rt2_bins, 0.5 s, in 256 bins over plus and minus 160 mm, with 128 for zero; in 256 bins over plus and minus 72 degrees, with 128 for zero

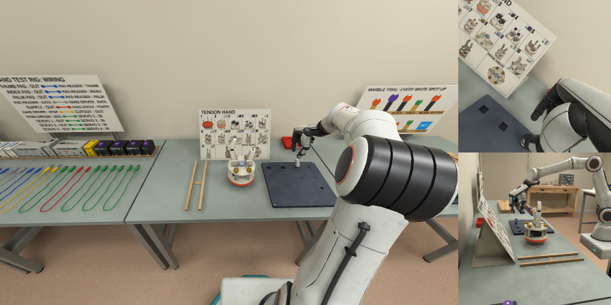R 673 -187 115, 0 3 -100, 98 18 0, 16, tips 21 40 176, 22 94 179, 9 61 105, -14 57 94, -31 56 85. Base. Camera 27 157 620, 78 1 -62, 1 -100 0

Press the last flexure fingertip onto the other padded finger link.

0 132 106 118 127 128 117 225 128 128 128 128 128 128 128 128 128 128 128 128 128 128 128 128 128 128
